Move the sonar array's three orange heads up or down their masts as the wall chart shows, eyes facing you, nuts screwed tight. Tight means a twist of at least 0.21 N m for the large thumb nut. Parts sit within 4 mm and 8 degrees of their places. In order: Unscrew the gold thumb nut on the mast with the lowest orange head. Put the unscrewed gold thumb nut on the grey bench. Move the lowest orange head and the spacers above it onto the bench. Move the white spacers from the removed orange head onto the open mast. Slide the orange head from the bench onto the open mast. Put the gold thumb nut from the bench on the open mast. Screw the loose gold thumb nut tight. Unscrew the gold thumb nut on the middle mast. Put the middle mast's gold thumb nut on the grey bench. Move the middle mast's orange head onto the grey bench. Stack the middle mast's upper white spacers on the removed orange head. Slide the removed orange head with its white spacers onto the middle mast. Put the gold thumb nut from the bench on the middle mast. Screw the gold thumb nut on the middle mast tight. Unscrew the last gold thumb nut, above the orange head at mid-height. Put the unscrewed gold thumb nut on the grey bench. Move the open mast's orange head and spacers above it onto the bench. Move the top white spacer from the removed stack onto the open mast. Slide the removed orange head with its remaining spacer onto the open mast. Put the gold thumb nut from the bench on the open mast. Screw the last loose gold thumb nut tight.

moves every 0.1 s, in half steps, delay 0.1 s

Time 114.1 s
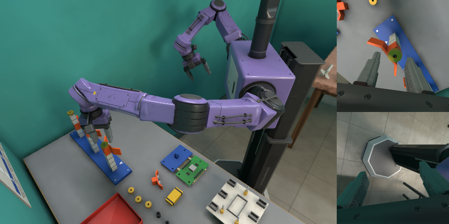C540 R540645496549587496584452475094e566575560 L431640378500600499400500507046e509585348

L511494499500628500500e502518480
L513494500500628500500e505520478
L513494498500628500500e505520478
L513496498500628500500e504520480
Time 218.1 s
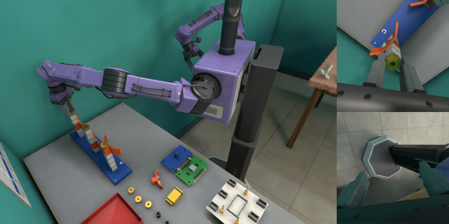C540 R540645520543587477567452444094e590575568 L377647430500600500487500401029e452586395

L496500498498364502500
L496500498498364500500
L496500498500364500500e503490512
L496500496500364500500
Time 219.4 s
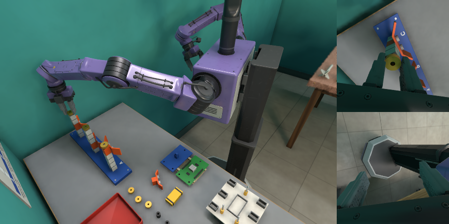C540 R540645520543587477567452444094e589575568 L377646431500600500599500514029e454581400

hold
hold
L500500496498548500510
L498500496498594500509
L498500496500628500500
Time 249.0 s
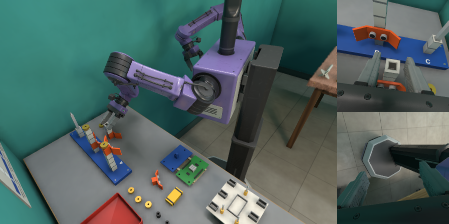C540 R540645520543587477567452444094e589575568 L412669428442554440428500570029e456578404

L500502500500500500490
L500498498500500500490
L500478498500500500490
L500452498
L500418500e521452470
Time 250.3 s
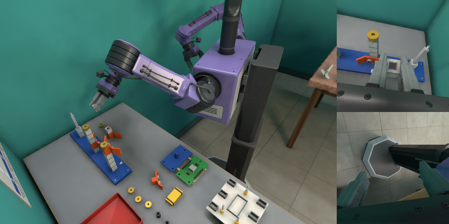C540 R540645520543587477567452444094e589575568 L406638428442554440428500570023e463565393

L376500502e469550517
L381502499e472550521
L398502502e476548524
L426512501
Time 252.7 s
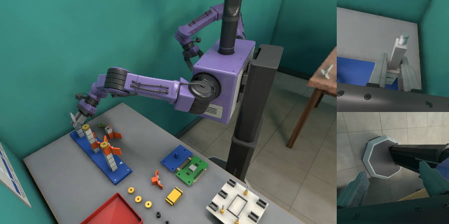C540 R540645520543587477567452444094e589575568 L374667428441554440428500570023e451592405

hold
hold
L500502500500500498523
hold
hold
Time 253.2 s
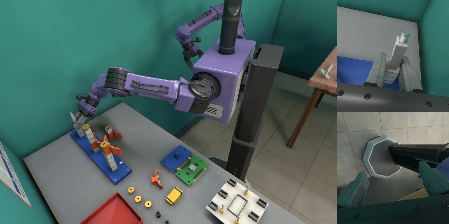C540 R540645520543587477567452444094e589575568 L375667428441554440428500570043e451593405

hold
L502490504
L509474509
L522458522
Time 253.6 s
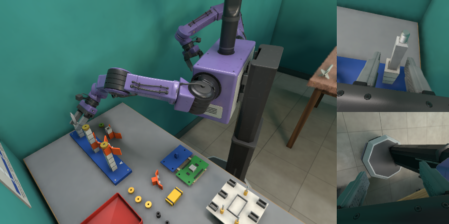C540 R540645520543587477567452444094e589575568 L374667428442555440428500570046e451593405

L542450538
L563456552e513462515
L582476557e514468523
L596498557e515474529
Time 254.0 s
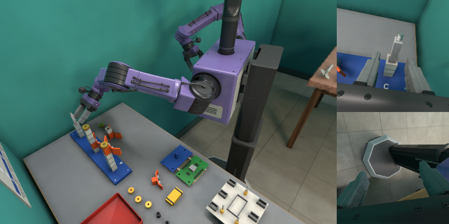C540 R540645520543587477567452444094e589575568 L380660434441555440429500570046e453587406

L606516554e516478539
L609524546e516480541
L607528532e516484537
L601530507500498500520e512482521
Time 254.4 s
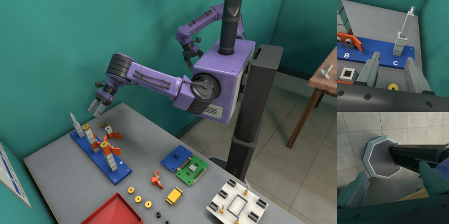C540 R540645520543587477567452444094e589575568 L398661443441554440429500570046e455582412

L594534471e508480501
L581536448e505480485
L565532442e502486480
L544522456
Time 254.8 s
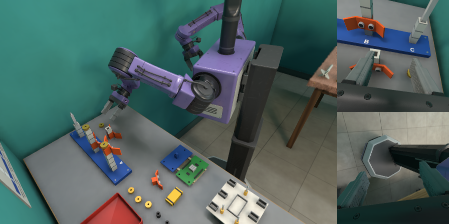C540 R540645520543587477567452444094e589575568 L414666441441554440429499570066e457579413

L524512476
hold
hold
hold
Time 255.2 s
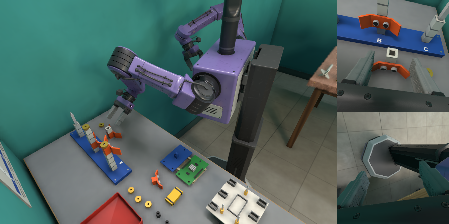C540 R540645520543587477567452444094e589575568 L420669436441554440428500570066e457577411

hold
L486516483
L471532469
L453548450e477538468
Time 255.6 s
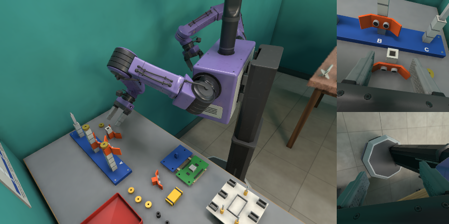C540 R540645520543587477567452444094e590575568 L419670434442554440428500570066e457578411

L447554445e476542462
L453552448500500500500e481538468
L464544459e486534477
L480532476e491526489
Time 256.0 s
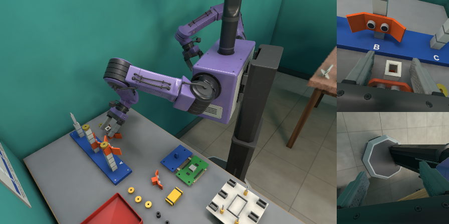C540 R540645520543587477567452444094e589575568 L410679425442554439428500569066e453584406

L489524489500500500500e494520497
L498516496
L498510500
hold
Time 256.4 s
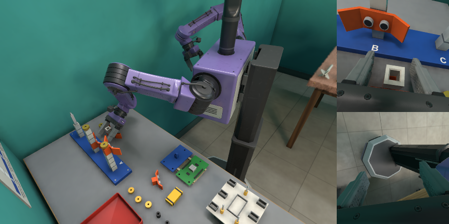C540 R540645520543587477567452444094e590575568 L408683423442554439428500569066e452588405

hold
hold
L502500500500500500460
L502500500500500500460
L500500500500500500460
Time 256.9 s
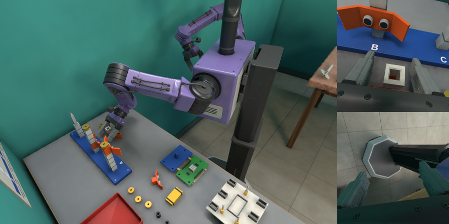C540 R540645520543587477567452444094e589575568 L408684423442554439428500569065e452589405

L500500500500500500466
hold
hold
L500486500
L500462500
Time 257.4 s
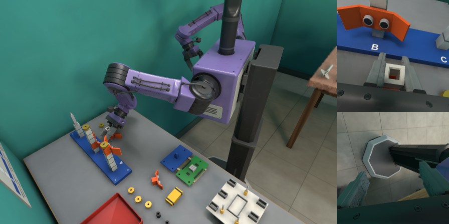C540 R540645520543587477567452444094e589575568 L408684423442554439428500569028e452589405

L500428500e513450473
L500396500e521436462
L500376500e528428455
L500368498e534426455
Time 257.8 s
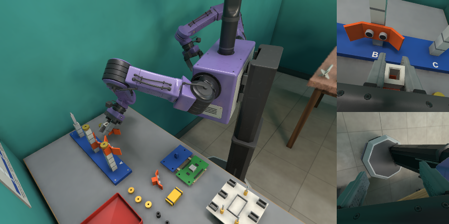C540 R540645520543587477567452444094e589575568 L408674423442555440428500569028e454582401

L500366498e538428456
L500366500e540434460
L490376501e535448465
L476398500e526466473
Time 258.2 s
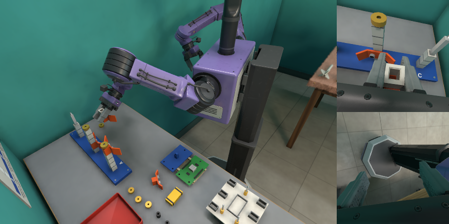C540 R540645520543587477567452444094e589575568 L408651423442555440428500570028e460569393

L448428499e507490485
L416458500e490516497
L388480501e475536508
L372494502e467550517
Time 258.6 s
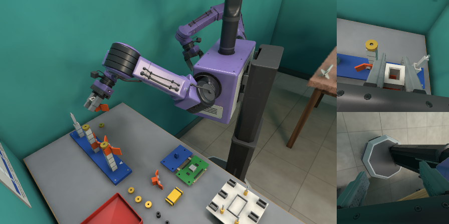C540 R540645520543587477567452444094e589575568 L401636423442555439427500569028e463566389

L372498502500504502500
L380500501
L404506501
L434516502
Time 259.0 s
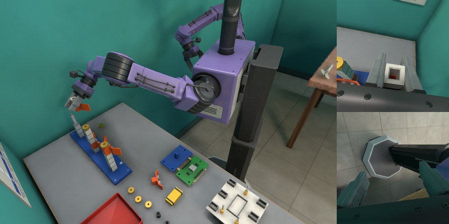C540 R540645520543587477567452444094e589575568 L379635423443555439428501569028e457574394

L464522503
L484516502
hold
hold
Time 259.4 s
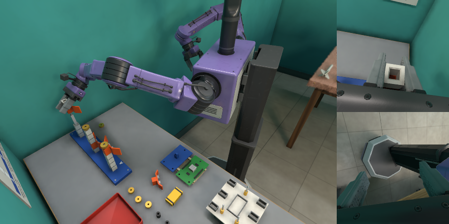C540 R540645520543587477567452444094e589575568 L370638424442554440428500570028e455579398

hold
hold
L500510500
L500522502
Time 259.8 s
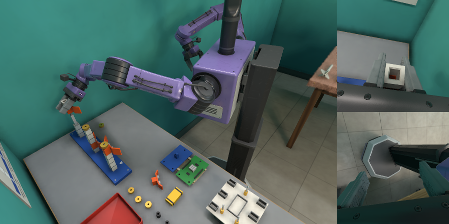C540 R540645520543587477567452444094e589575568 L370638424441554440428500570028e455579397

L500534500e492518503
L500538500e492520503
L500540500e492520503
L500540500e495518507
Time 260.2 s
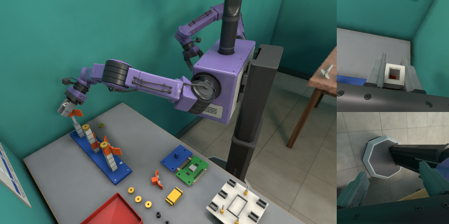C540 R540645520543587477567452444094e589575568 L370644424441554440428500570028e454582398

L500540500e495518509
L500542500e495520507
L500544500
L500546500
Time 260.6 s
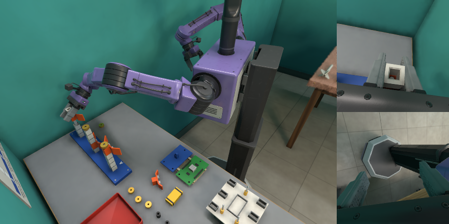C540 R540645520543587477567452444094e590575568 L370651424441554440428500570028e453585399

L500540500
L500534498
L500518500
hold
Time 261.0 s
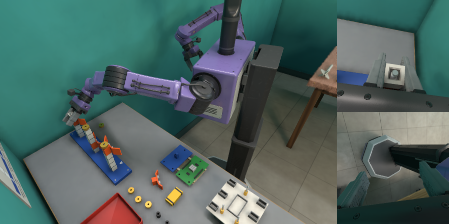C540 R540645520543587477567452444094e589575568 L370658424441554440428500570028e452588401

hold
hold
hold
L500500500500500500518
hold
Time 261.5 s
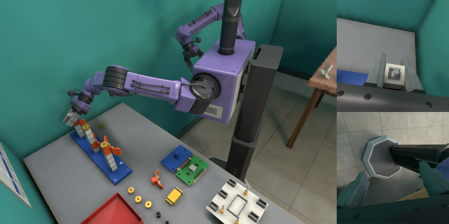C540 R540645520543587477567452444094e589575568 L370658424441554440428500570028e452589401

hold
hold
L504490504
L511474509
L527454526
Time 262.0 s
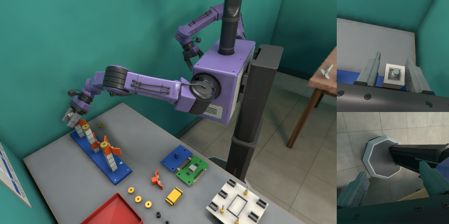C540 R540645520543587477567452444094e589575568 L371657424441554440428500570046e452589401

L545440546e513462509
L558442561502498500500e515462515
L558454561506496501500
L551482551524484504504
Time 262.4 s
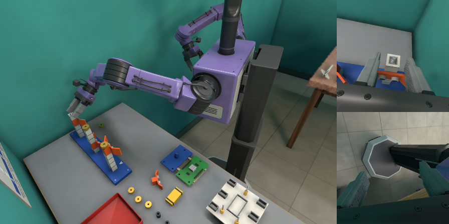C540 R540645520543587477567452444094e589575568 L378648432441555440428499570046e454582402

L540512542553466505500
L533536535577446507500
L529550531587434506500e493510471
L531556531587426502500e491516467
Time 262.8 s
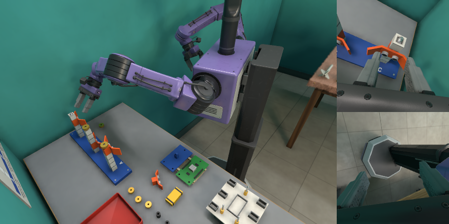C540 R540645520543587477567452444094e589575568 L385650439451571449416477549049e455579403

L531558531582420496500e489524465
L531558531577416491500
L531556531571412485500
L531556531564408480500
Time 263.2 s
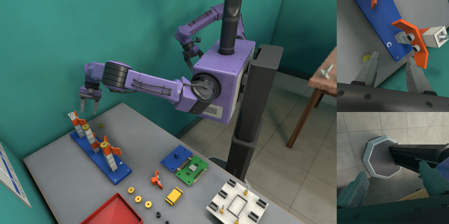C540 R540645520543587477567452444094e589575568 L391660445472592471406468490050e454582398

L529554531560406474500
L525558526548418473500e488540481
L520568520532442479500
L513576513517468486500
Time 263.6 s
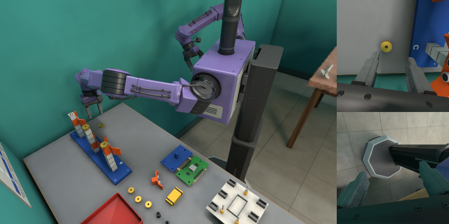C540 R540645520543587477567452444094e589575568 L396670450496600495424493436050e452587394

L507578507508486495500
L502562504
L502536500
hold
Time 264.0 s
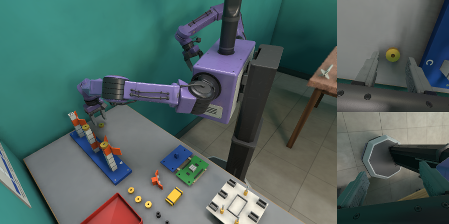C540 R540645520543587477567452444094e589575568 L397682451500600500430500428050e450594395

hold
hold
hold
L500516500
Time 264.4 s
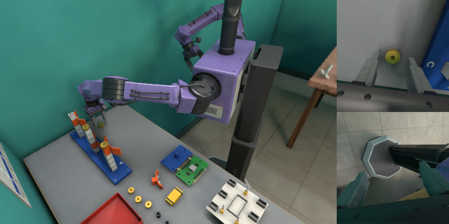C540 R540645520543587477567452444094e589575568 L397683451500600500430500428050e450595395

L500530500
L500534498
L498526500
L500516500
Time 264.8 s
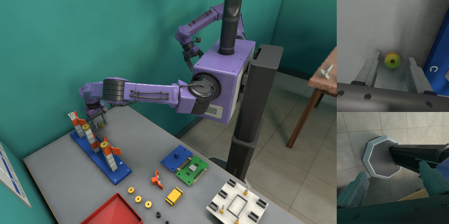C540 R540645520543587477567452444094e589575568 L397687451500600500430499428050e450596396

L502510500500500500460
L500502500500500500460
L500500500500500500461
hold
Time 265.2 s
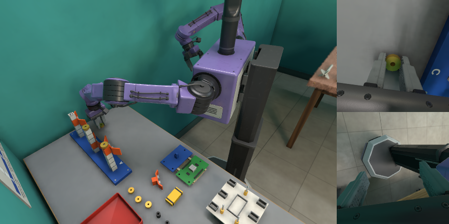C540 R540645520543587477567452444094e589575568 L397689451500600500430499428027e450598397

L500496500
L500476500e501494490
L500448500
L500414500
L502390500
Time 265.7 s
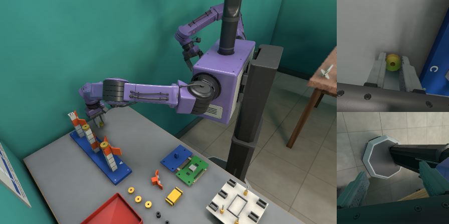C540 R540645520543587477567452444094e590575568 L397686451499600500430499428027e450596396

L502376500
L502372500500500498500e515448485
L500372498e515454487
L498374496e515458491
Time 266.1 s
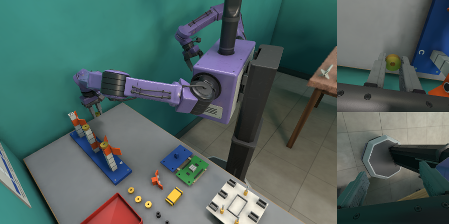C540 R540645520543587477567452444094e589575568 L397666451499600500430499428027e452587392

L491390491500498500500
L484412483500488500500
L478442478500452500500
L476464476500412498500
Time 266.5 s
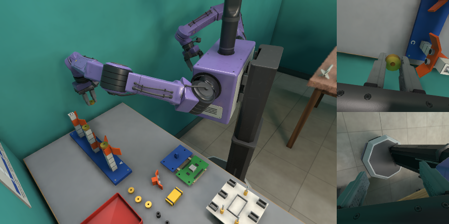C540 R540645520543587477567452444094e589575568 L396646450499600500432500427027e455580391

L473478474500384500500e507480513
L473484472500374500500e503486514
L469490469500372500500
L467496465500372500500
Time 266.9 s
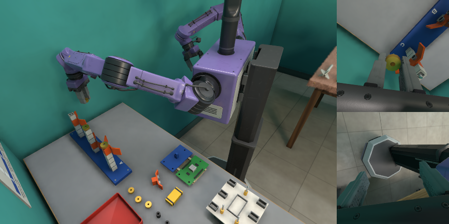C540 R540645520543587477567452444094e589575568 L391641445500600500485500401027e456576393

L464498463500372500500
L464498461500372500500e500500518
L462498461500372502500e496504518
L462500461500372502500e494510517
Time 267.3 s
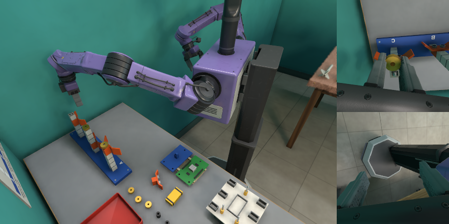C540 R540645520543587477567452444094e589575568 L385640439500600500559500419027e457575396

L462500463500372502500e494512519
L467504465500376500500
L473512472500402500500
L482520480500434500500
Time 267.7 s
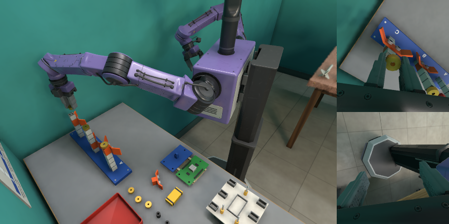C540 R540645520543587477567452444094e589575568 L379641433500600500599500483027e456577400

L491520489500468500500
L496510496
hold
hold
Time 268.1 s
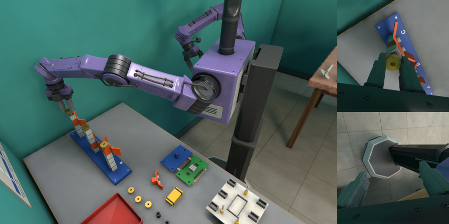C540 R540645520543587477567452444094e589575568 L376644430500600500599500513027e455580401

hold
L500500500500498500500
hold
L502504500
L504510502
